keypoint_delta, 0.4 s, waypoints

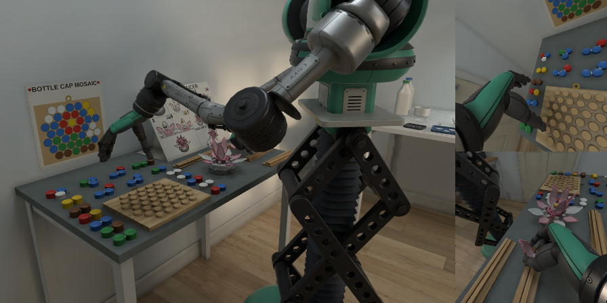R 103 432 1283, 54 79 -28, -54 8 -84, 13, tips 15 26 124, 15 64 126, 6 43 72, -10 40 64, -22 39 58. L -270 310 868, 0 100 0, 100 0 0, 96, tips 15 12 123, 21 -106 124, 4 -106 125, -13 -107 122, -28 -104 102. Base. Camera 476, 0 32 95, 100 -1 0

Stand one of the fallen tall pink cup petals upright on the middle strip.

R497510509504491482508489490t499503500i500497499m500500500r500500500l500500500 L500500500500500500500500500 B500500500
